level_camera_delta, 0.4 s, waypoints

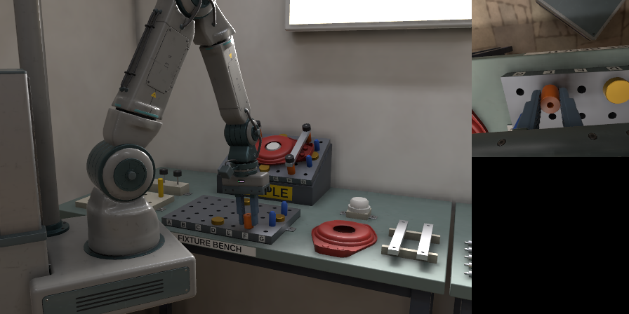R 32 410 1122, 8 100 -4, -90 9 43, 23. Base. Camera 455, 0 22 98, 100 0 0

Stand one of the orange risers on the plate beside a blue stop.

R502505499505500509512 B500500500
